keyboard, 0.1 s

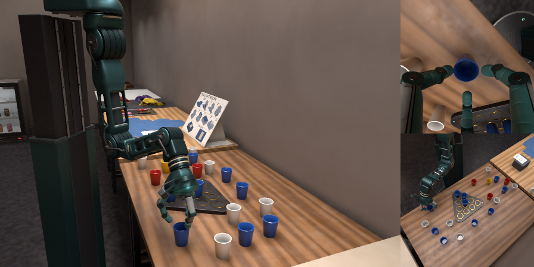R -51 488 806, 0 100 1, -52 -1 85, 55, tips 0 -35 152, 31 18 153, -31 18 152. Base. Camera 1352, 0 27 96, 100 -1 0

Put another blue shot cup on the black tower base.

-
